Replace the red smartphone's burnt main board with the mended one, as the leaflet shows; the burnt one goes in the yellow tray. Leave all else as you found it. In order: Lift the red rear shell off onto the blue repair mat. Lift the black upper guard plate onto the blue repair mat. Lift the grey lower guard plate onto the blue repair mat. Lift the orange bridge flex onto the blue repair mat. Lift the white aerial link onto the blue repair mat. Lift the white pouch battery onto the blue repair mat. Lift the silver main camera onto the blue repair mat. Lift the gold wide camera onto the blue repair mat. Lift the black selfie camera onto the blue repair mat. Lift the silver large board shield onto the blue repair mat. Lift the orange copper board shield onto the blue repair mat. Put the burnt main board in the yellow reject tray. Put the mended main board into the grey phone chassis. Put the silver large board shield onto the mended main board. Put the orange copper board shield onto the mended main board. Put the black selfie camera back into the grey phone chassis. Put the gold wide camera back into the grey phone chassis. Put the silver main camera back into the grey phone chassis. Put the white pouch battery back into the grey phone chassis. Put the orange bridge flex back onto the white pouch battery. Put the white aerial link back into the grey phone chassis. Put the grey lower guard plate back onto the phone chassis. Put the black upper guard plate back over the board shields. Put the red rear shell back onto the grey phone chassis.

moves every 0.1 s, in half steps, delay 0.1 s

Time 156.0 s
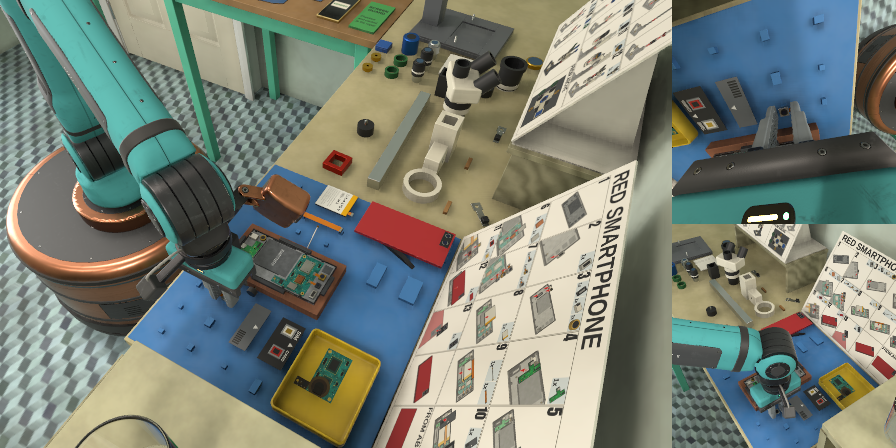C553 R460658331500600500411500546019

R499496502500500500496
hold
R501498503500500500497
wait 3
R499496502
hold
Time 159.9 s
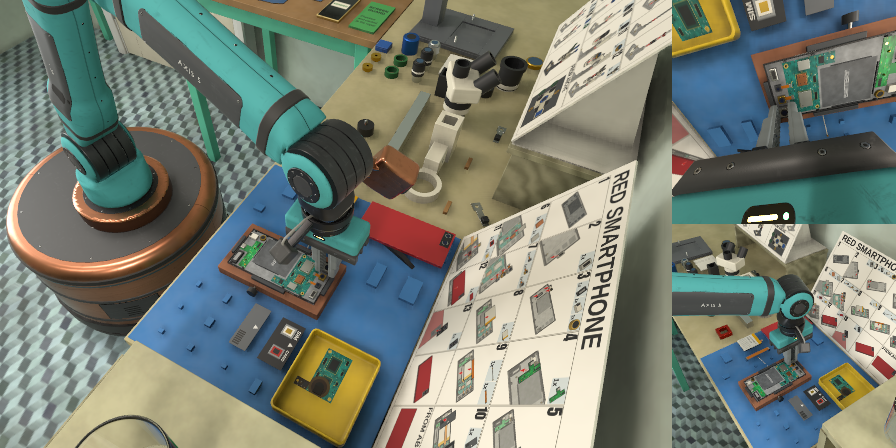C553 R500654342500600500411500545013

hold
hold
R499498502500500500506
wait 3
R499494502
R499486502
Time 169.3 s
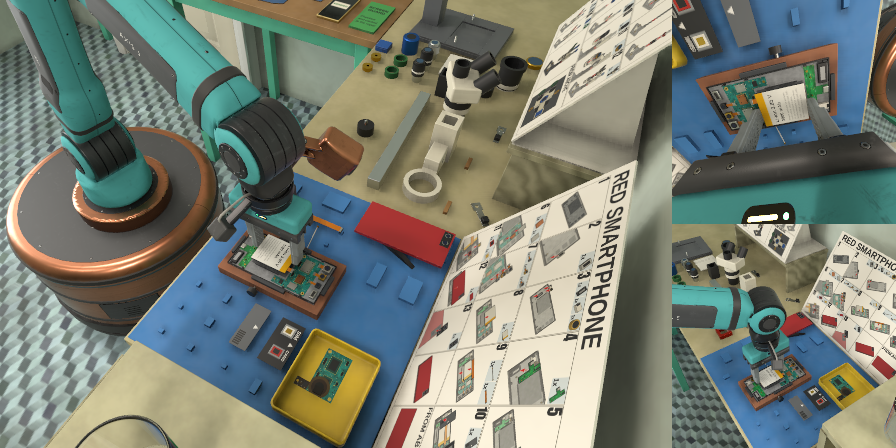C553 R480652350500600500411500545062

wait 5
R501502503
R501506503
R499508502
R499506502
R499504502
R499502502
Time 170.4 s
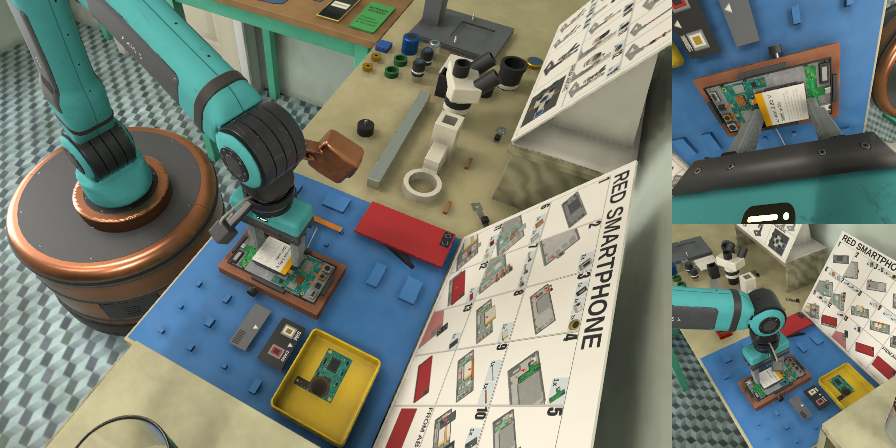C553 R480653350500600500411500545062

hold
hold
R499498502
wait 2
R499498502500500500514
R499498502500500500505
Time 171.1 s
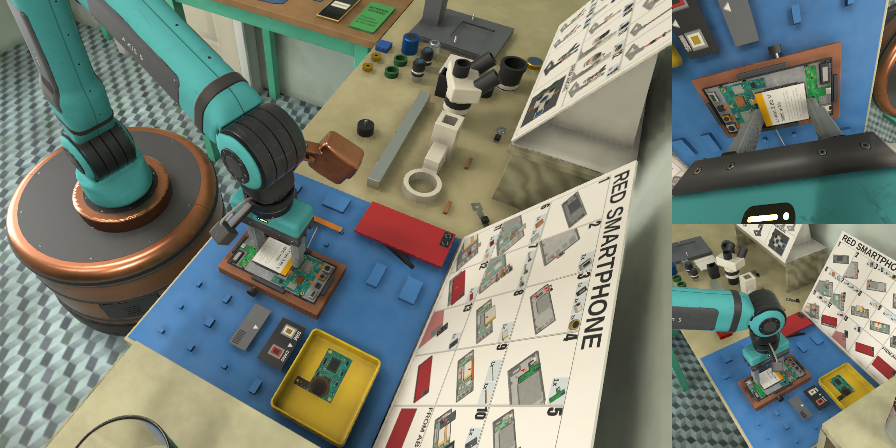C553 R480654350500600500411500545062

hold
hold
R499494502
R499488502
R490486506
R476488514
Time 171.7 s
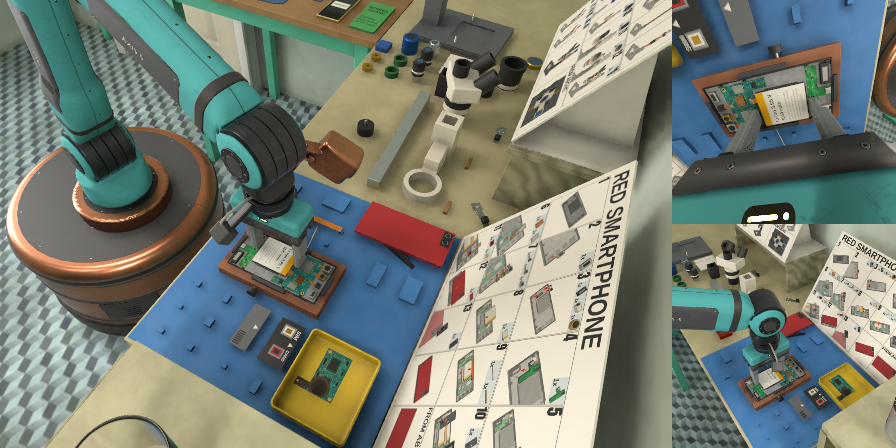C553 R480653350500600501411500545067

R460492521
R451496525
R458500522
R473506515
R490508506
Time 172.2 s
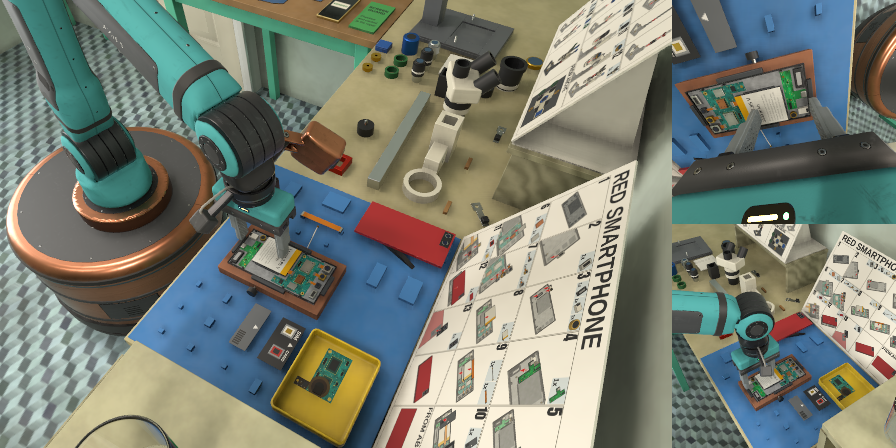C553 R472652354500600500411500545067

R499510502499500502500
R499506502
hold
hold
R499502502500500500500
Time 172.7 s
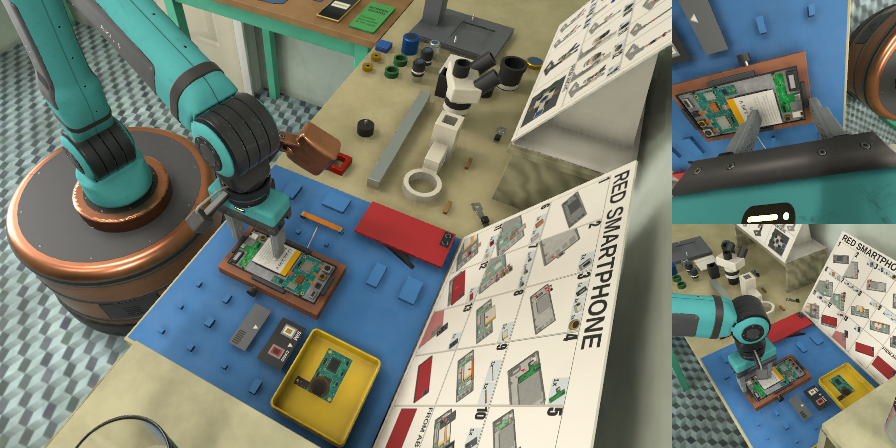C553 R471654354500600500411500545068

hold
hold
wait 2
R503492504
R511482509
R531476522
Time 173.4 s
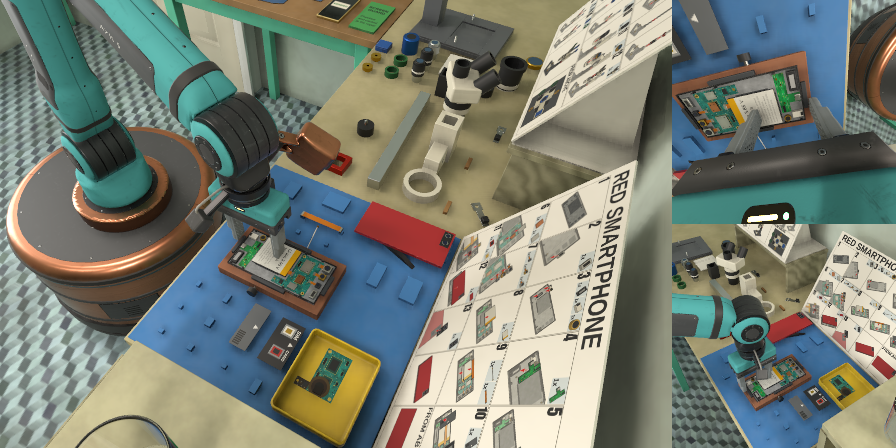C553 R472653354500600500411500545067

R554480535500500500519
R578490549
R593498555
R590506555
R577512548
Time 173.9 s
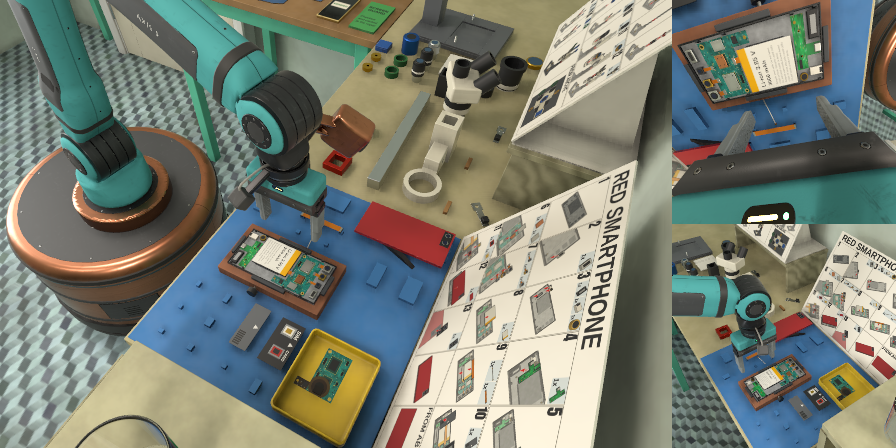C553 R486651363500600500411500545086

R552516534
R532518520
hold
R505506503
hold
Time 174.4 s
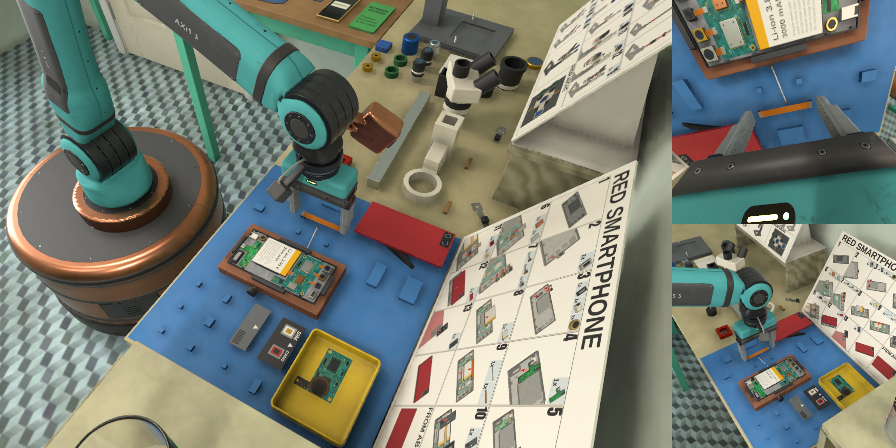C553 R496655368500600500411500545086

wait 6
R499504502
R497512501
R497514501
R497512501
hold
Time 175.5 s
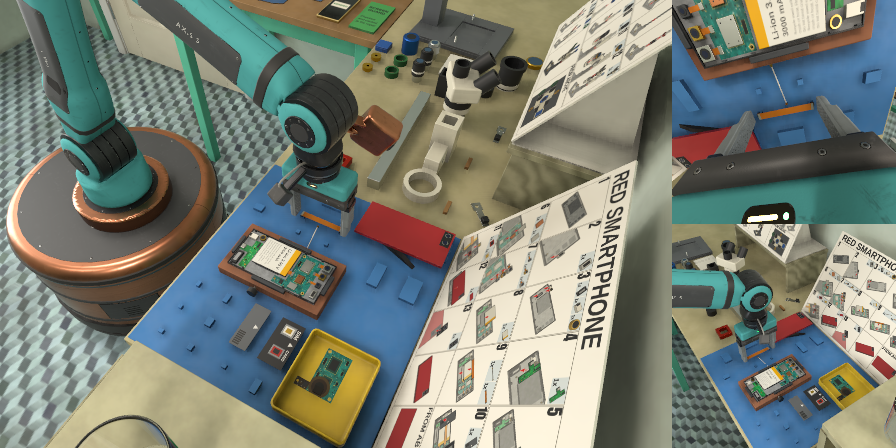C553 R496657368500600500411500545086

R499502502
R499500502
R499498502500500500497
hold
R499498502500500500497
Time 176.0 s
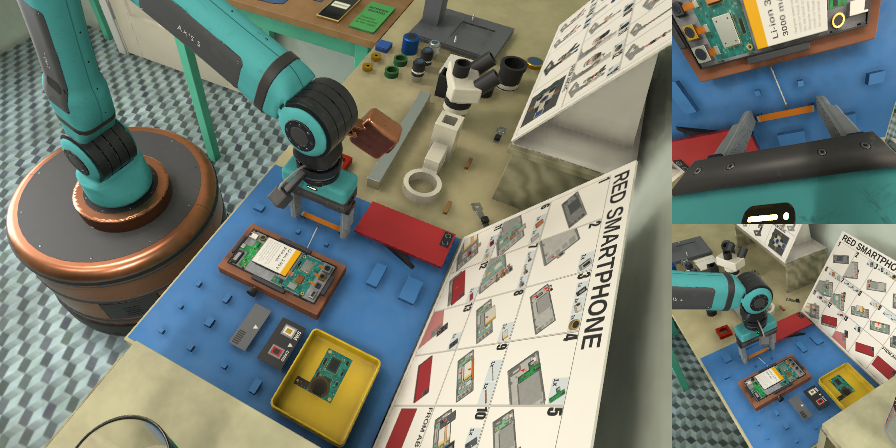C553 R496658368500600500411500545083

hold
R497498501500500500497
hold
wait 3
R499496502
R499494502
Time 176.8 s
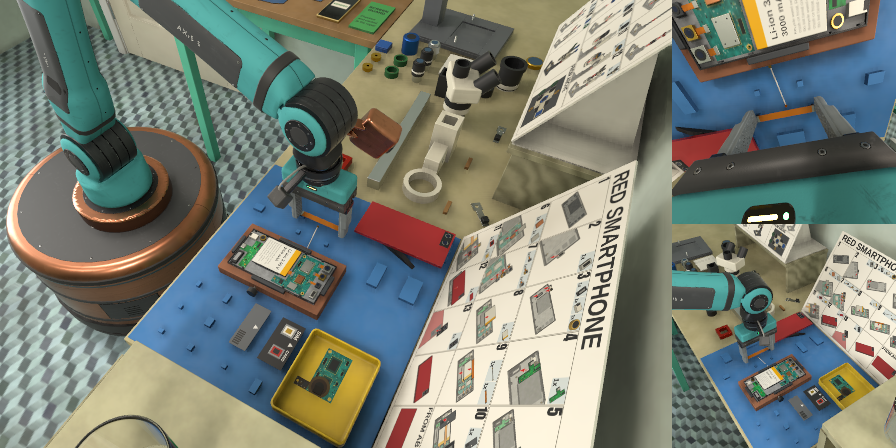C553 R496658368500600500411500545081

R500490500
R496482495
R490474490
R475468475
R462468458
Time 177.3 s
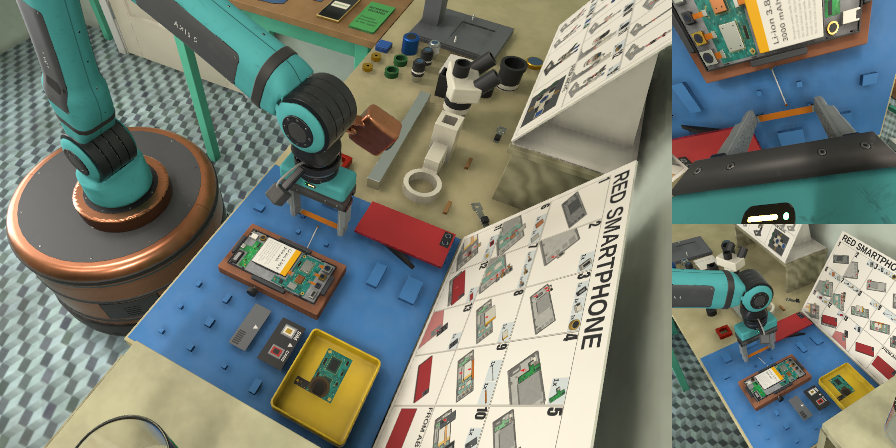C553 R495655367500600500411500545081

R447474438
R439480429
R441490430
R446496440
R462502458
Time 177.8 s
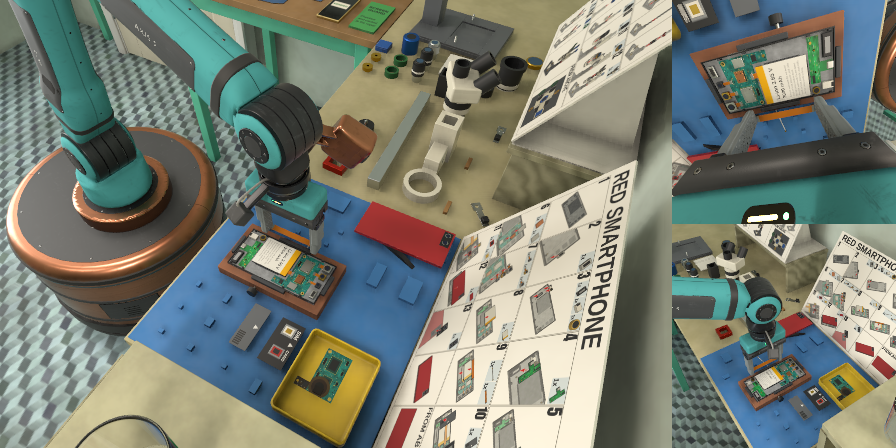C553 R484651354500600500411500545081

R474504472
R487504486
hold
hold
hold
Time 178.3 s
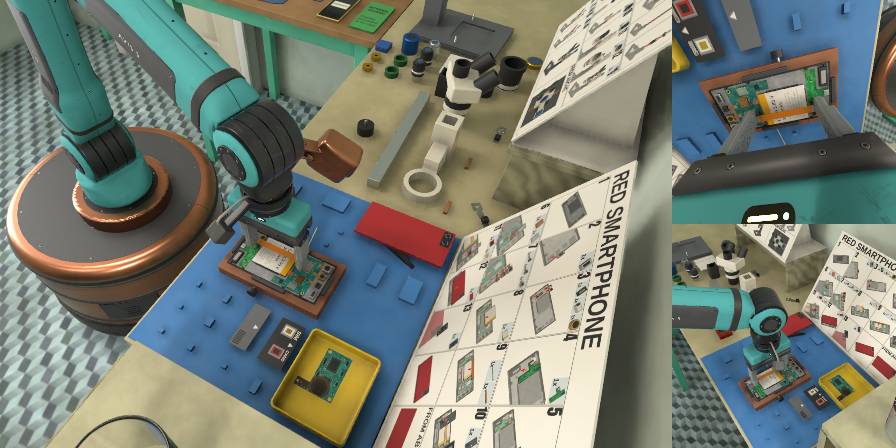C553 R479652348500600500411500545081

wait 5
R499502502
R499506502
R499508502
R499506502
R499504502
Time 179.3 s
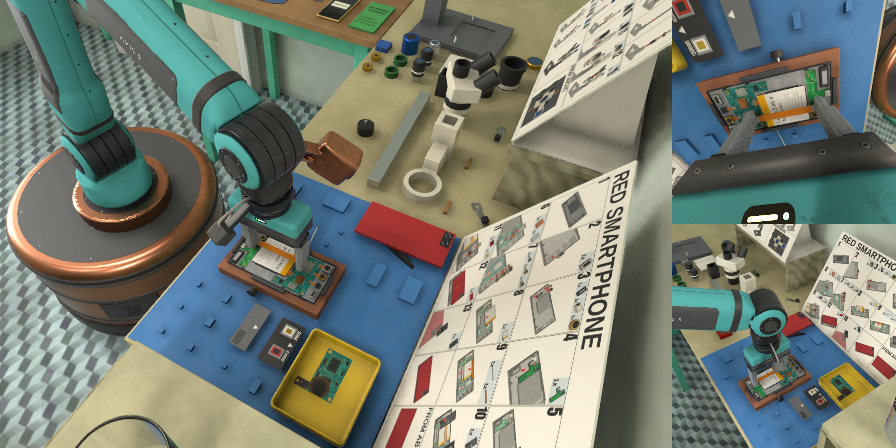C553 R479653348500600500411500545081

R499504502
hold
hold
hold
R499498502500500500496
R499498502500500500514
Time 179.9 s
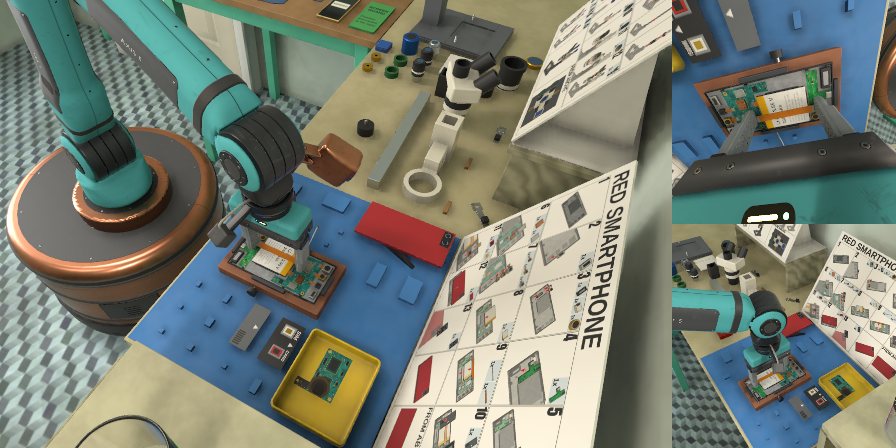C553 R479654349500600500411500545081

R499498502500500500505
hold
hold
R499496502
R499490502
R496484503
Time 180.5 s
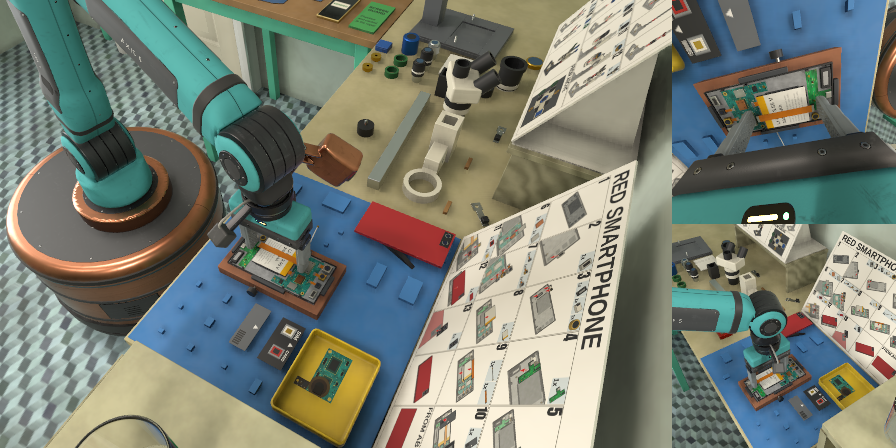C553 R479654349500600500411500545086

R481484513
R463488525
R448494535
R444498538
R459502528
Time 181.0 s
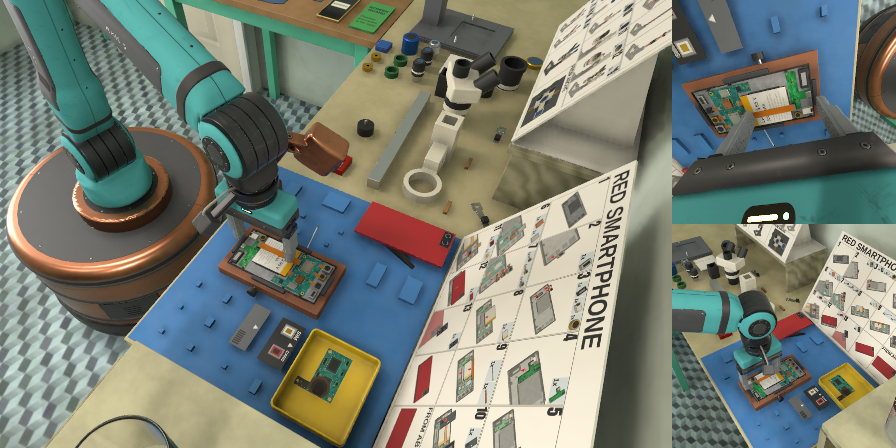C553 R473652353500600500411500545086

R480506516
R495508504
R499508502
hold
hold
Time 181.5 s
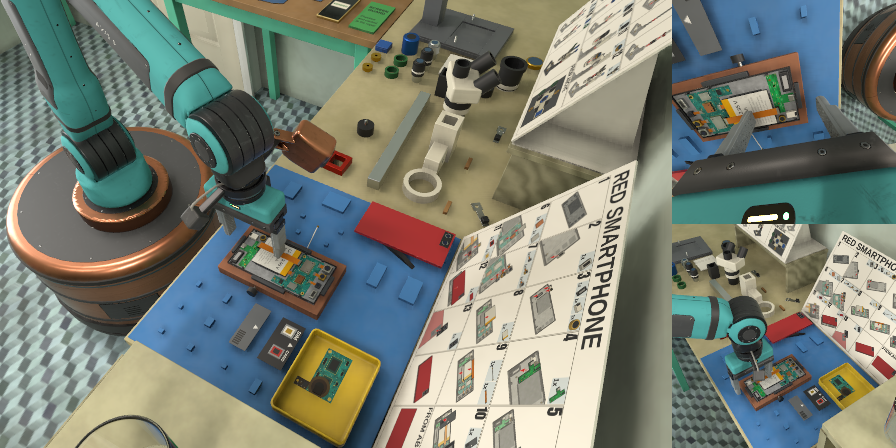C553 R470654355500600500411500545086

hold
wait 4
R501490503
R509482505
R529478509500496500500
R552482518500490500460
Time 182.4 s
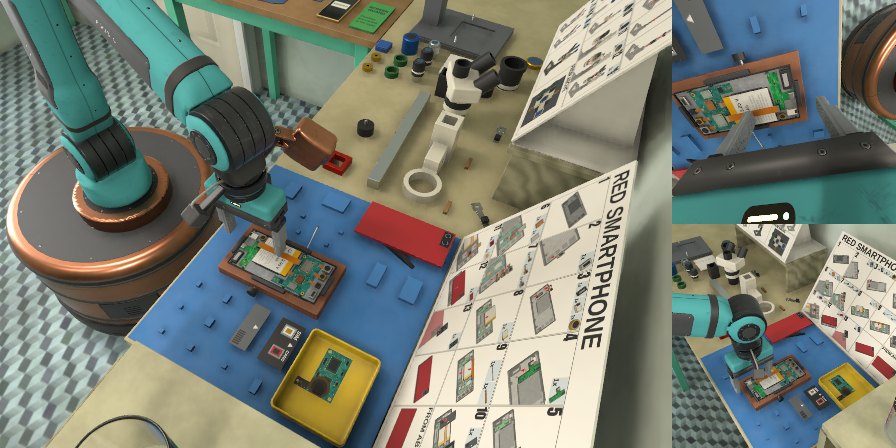C553 R470652356500600500411500545086

R578492525500486500460
R592502529500484500460
R590514528500486500460
R574522523500488500465
R546526517500492500500
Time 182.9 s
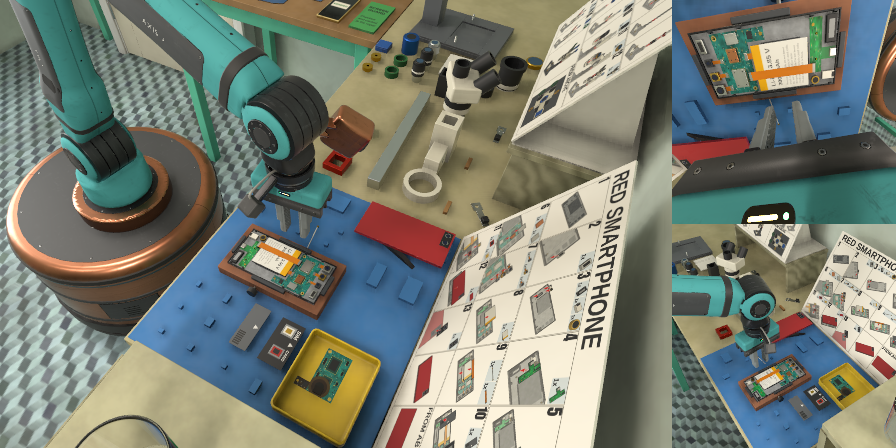C553 R488652360500600500407500536013

R525522509
R509512505
R502504501
hold
hold
hold
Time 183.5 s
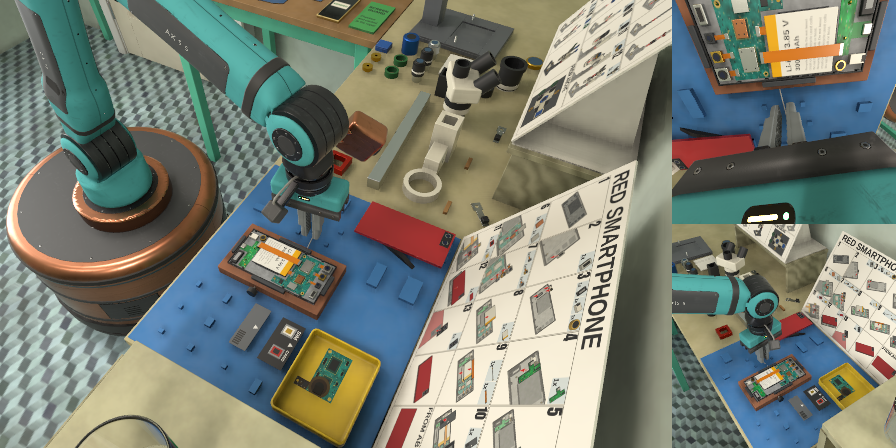C553 R493656362500600500406500533009

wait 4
R499506502
R499514502
R499516502
R499512502
R499506502
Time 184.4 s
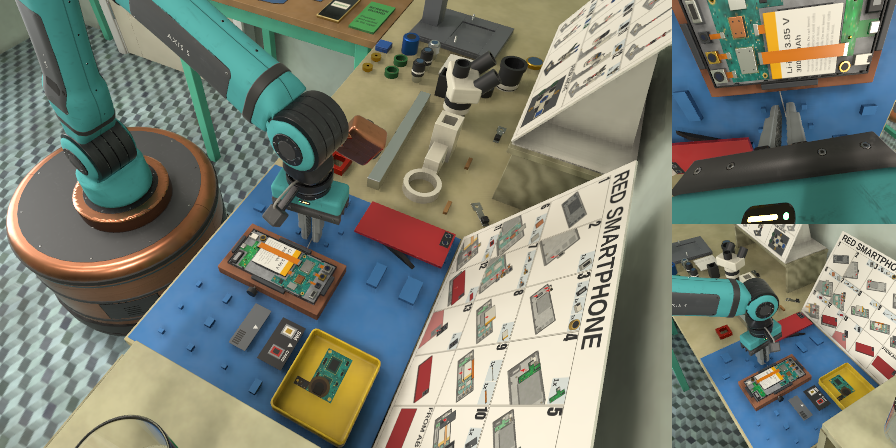C553 R493659362500600500406500534009

R499504502
R499502502
hold
hold
R500498500500500500497
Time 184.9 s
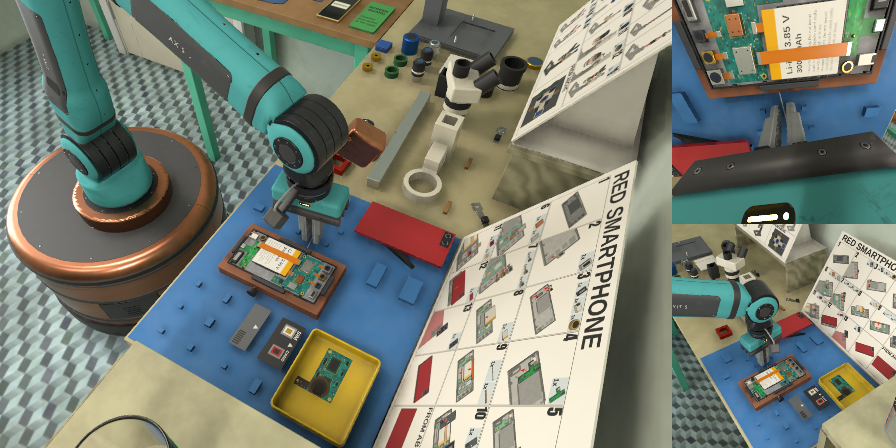C553 R493660362500600500406500534009

hold
R498498499500500500497
R497498501
hold
hold
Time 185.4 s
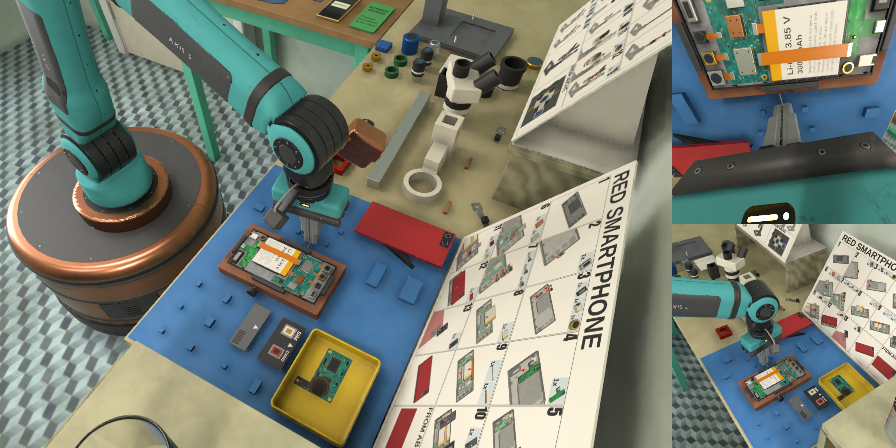C553 R493660362500600500406500534001

hold
R499496502
R499494502
R501490503
R500484504
R500476504
R498470503
R499466502
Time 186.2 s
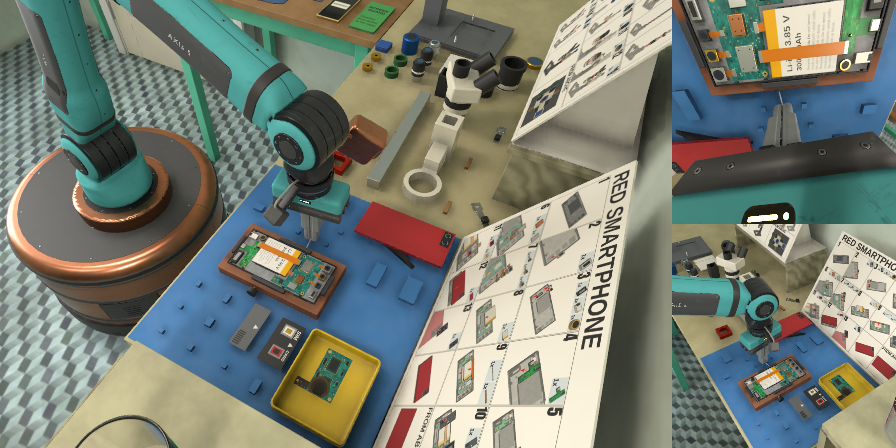C553 R493658362500600500406500533001

R497470498500506500500
R494474494500514500500
R486480488500528500500
R480482482500542500500
R474484476500558500500
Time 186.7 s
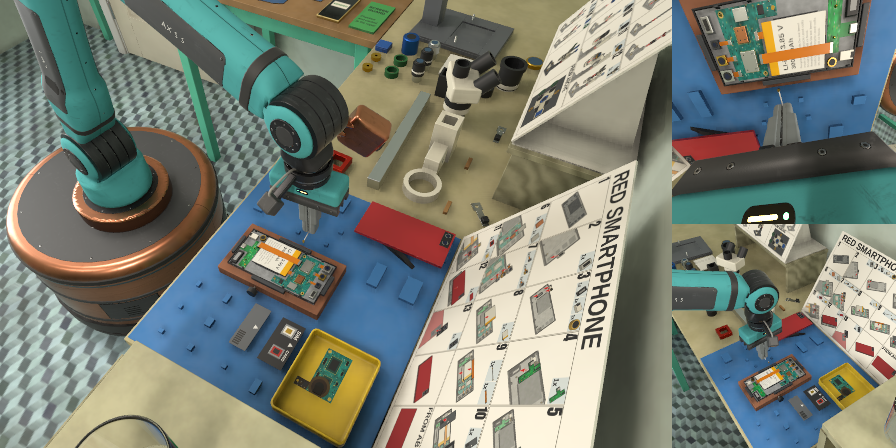C553 R492652361500600500409500541001

R470486472500572500500
R464488466498586499500
R461490460498596499500
R457494458498600499500
R457496458500602500500
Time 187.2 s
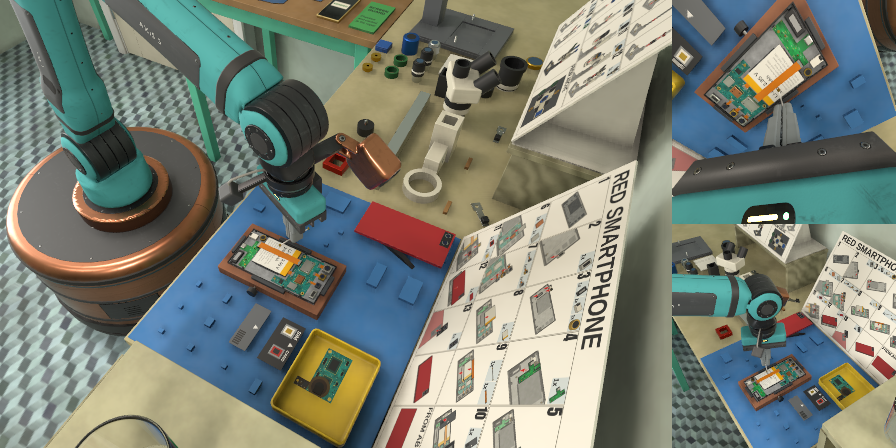C553 R485649354500600500445500584001

R458500460500598500500
R462500462500590500500
R468502468497578501500
R472502473497566501500
R477504480497552501500
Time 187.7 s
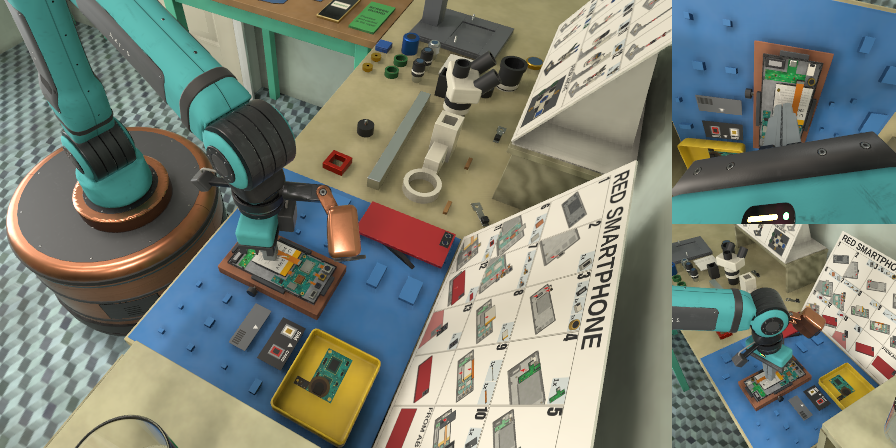C553 R477650345500600501516499599001

R481506485500540500500
R487506490500528500500
R492506493500516500500
hold
R497500501499502502500
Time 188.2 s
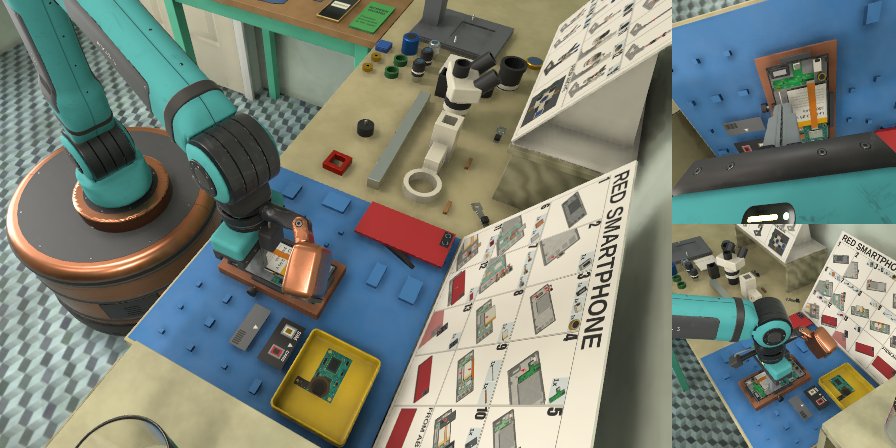C553 R473651342500600500545499589001

hold
hold
hold
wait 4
R502500501
R502504501
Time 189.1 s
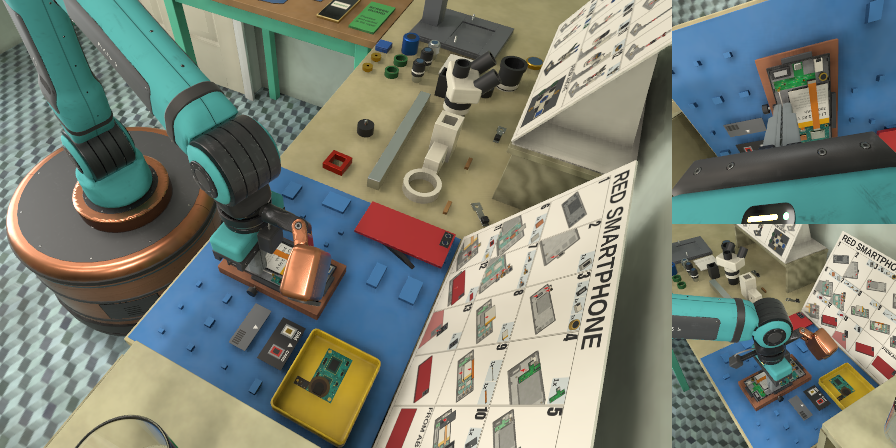C553 R473652342500600500545500589001

R502506501
R499506502
R499504502
R499502502
hold
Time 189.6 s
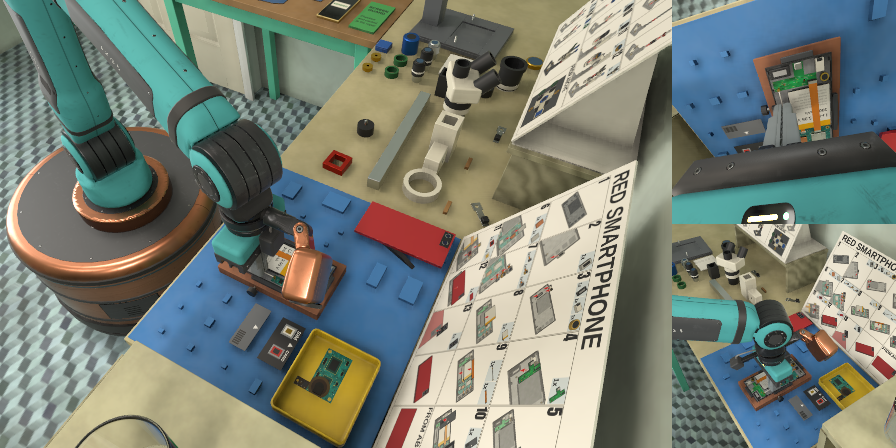C553 R473653341500600500545500589001

hold
hold
R499498502498500499514
R499498502500500500508
hold
hold
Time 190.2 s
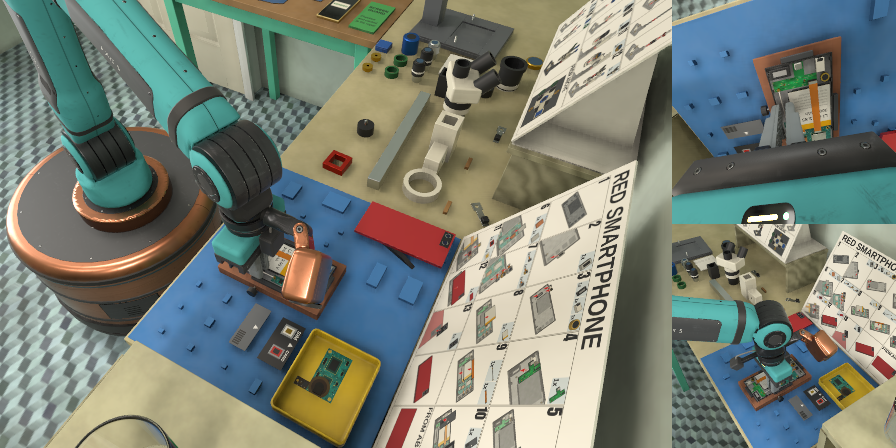C553 R473654342500600500545500589007

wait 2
R499492502
R499488502
R496488495
R491492491498500499500
R491500491
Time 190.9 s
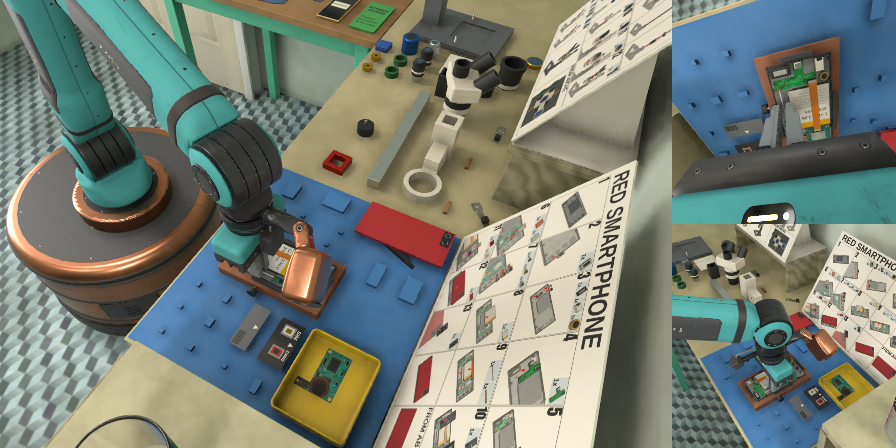C553 R473653341500600500545500589007

R493504496
R497508501
R499508502
hold
hold
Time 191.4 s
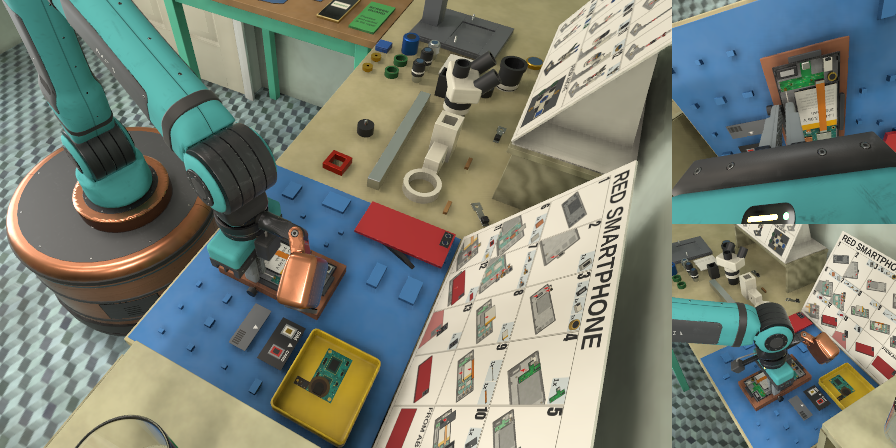C553 R472654340500600500545500589007

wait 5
R499488497
R500478488
R498472458
R498478430501500498540
R498498409500500500540
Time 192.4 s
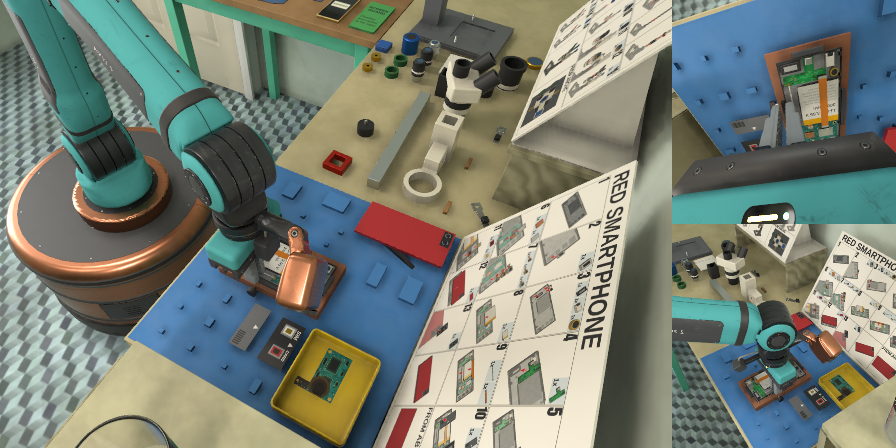C553 R472651337500600500545500589007

R497514411500500500540
R497526436500500500540
R497526464500500500530
R498518487
hold
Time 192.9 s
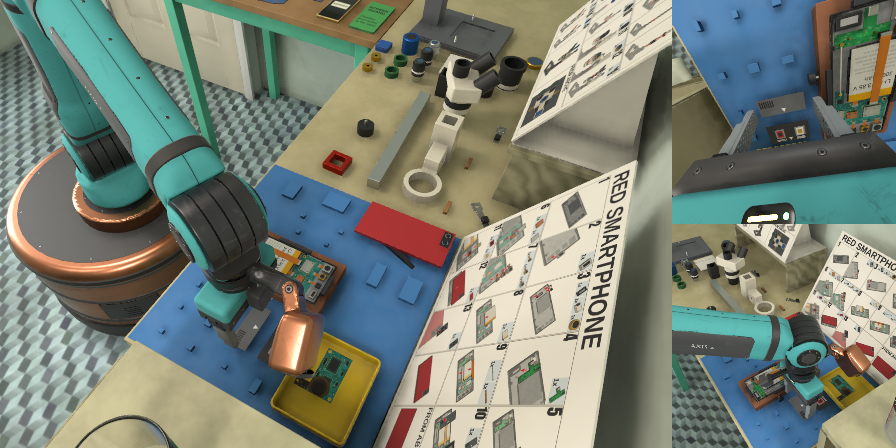C553 R471654321500600501545499589078

hold
hold
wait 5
R499504502
R499512502
R499514502
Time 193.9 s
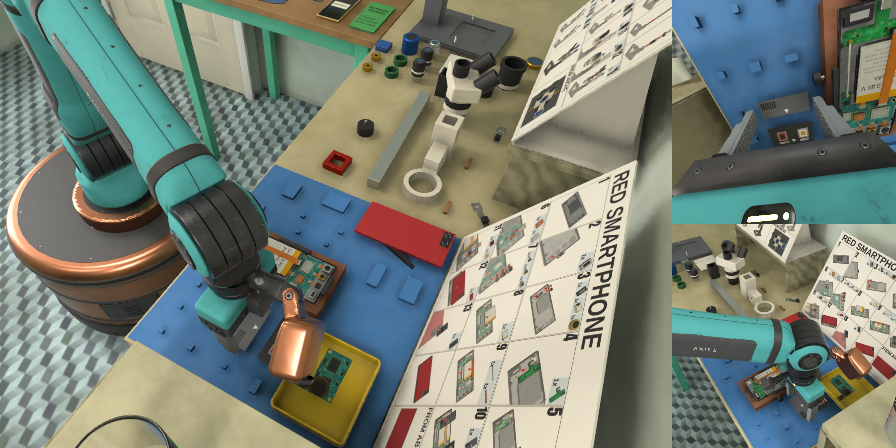C553 R471656320500600500545500589078

R499512502
hold
R501502503
hold
R501498503498500499494
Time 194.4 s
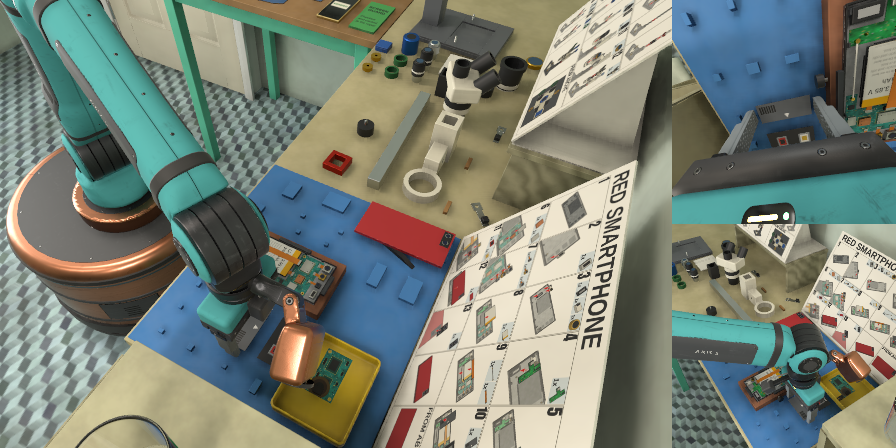C553 R471659320500600500545500589078

hold
R499496502500500500494
R499496502500500500500
hold
hold
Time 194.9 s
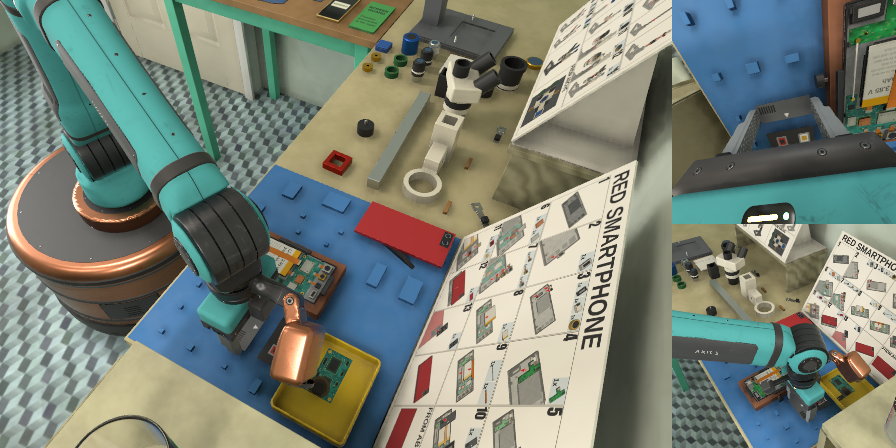C553 R471659320500600500545500589071

hold
R499496502
R499494502
R498488503
R499478506
R499468511
R497456526
R493448544
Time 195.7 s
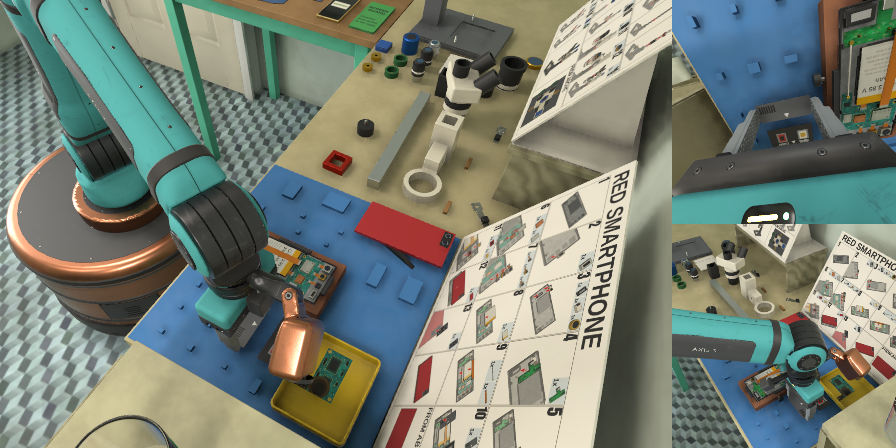C553 R471656320500600500545500589071

R491448573
R488456594
R488474608
R487490610
R489508597
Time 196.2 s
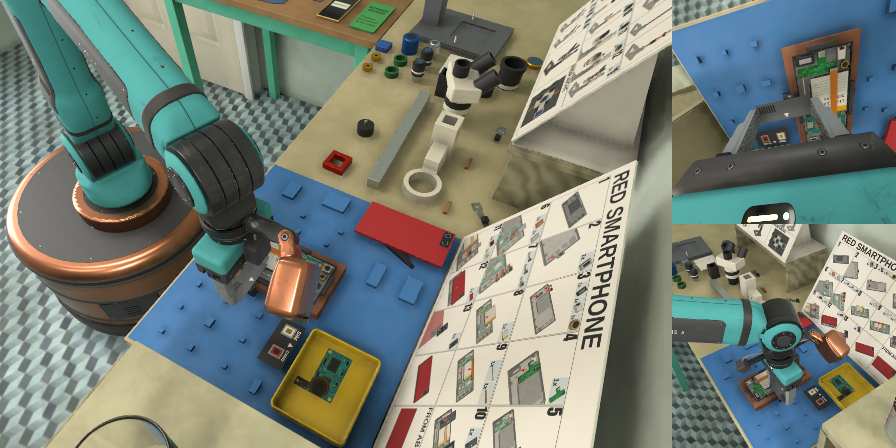C553 R470647336500600499545500589071

R490518579
R493524553
R495522529
R498514512
hold
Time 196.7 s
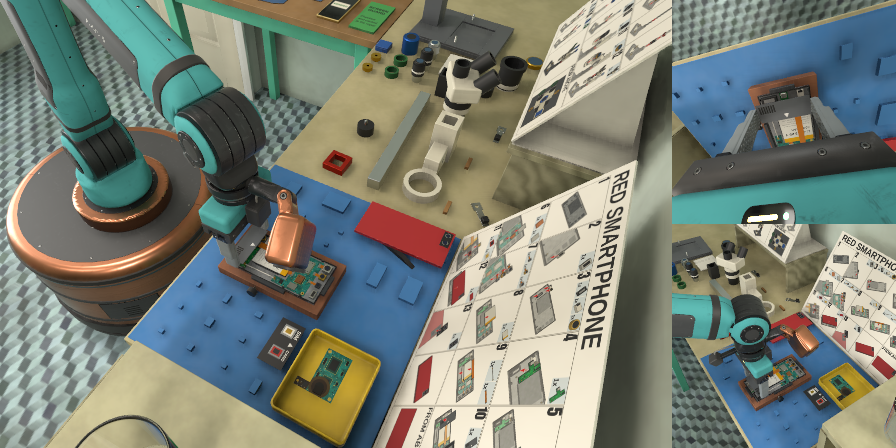C553 R468650352500600500545500589071

hold
hold
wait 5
R499502502
R498506503
R498508503
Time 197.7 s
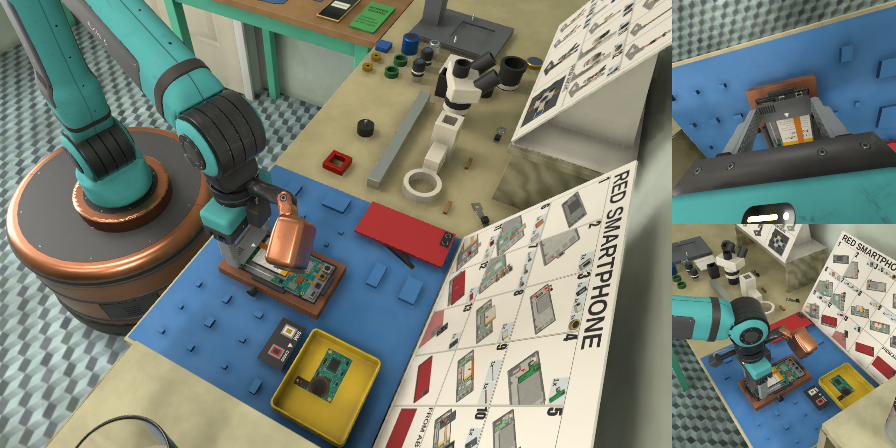C553 R468652352500600500545500589071

R499504502
R499502502
R499502502
hold
hold
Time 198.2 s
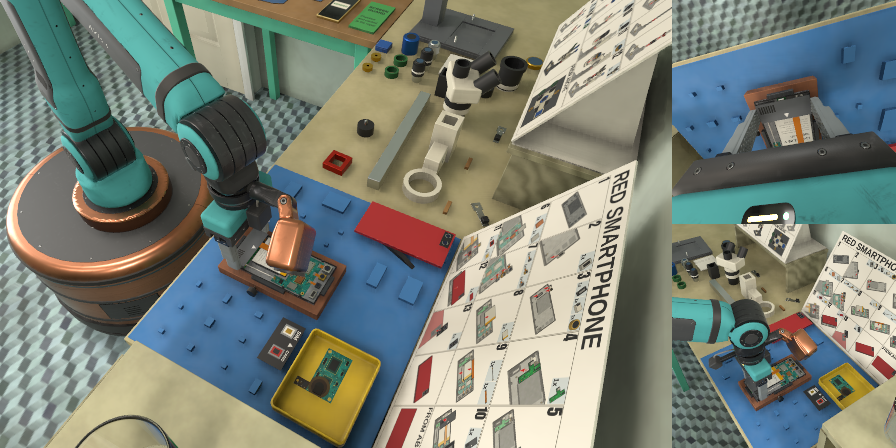C553 R468653352500600500545500589071

hold
R499498502500500500514
R499498502500500500506
hold
hold
R499496502
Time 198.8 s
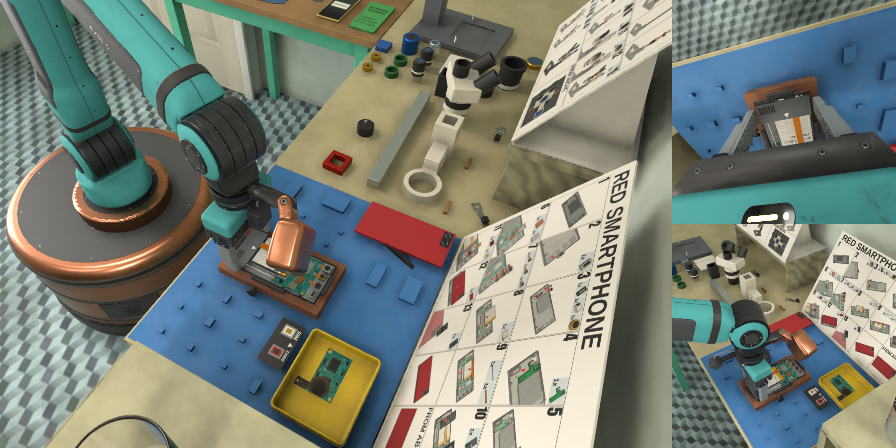C553 R468653352500600500545500589077

R499490502
R498486499
R491486483
R482490467
R474496453
R471500449
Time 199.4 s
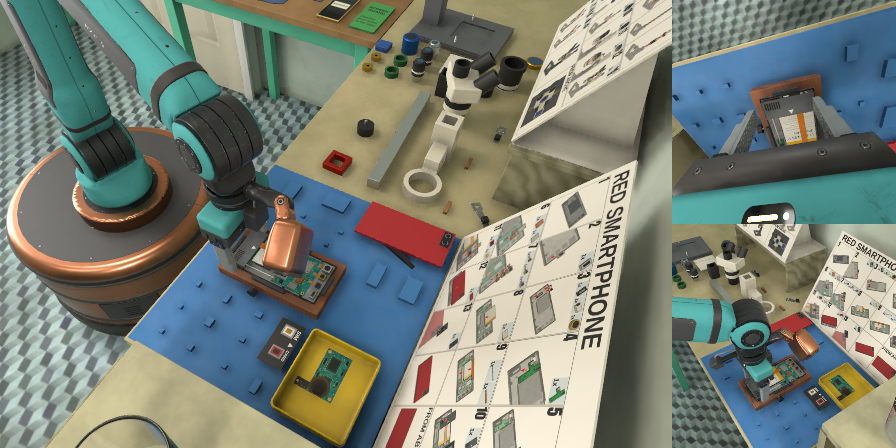C553 R467652350500600500545500589077

R479504463
R489506482
R497506496
R499506502
R499504502
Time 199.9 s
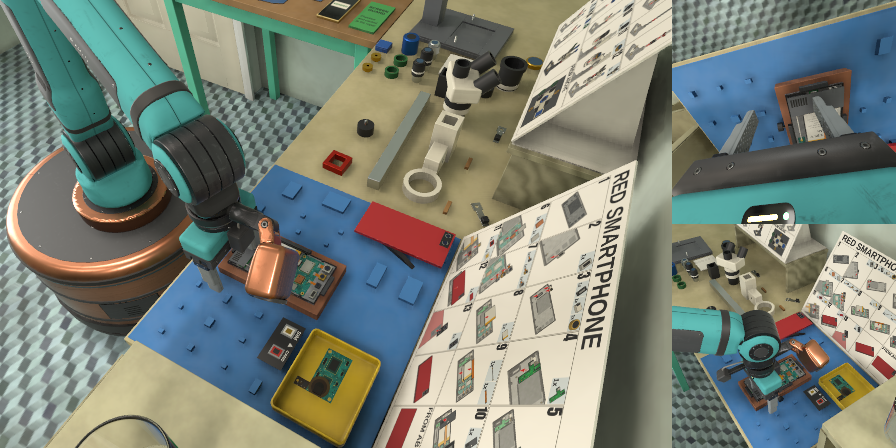C553 R463653343500600500545500589077

hold
hold
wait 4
R501492498
R507484492
R519480474
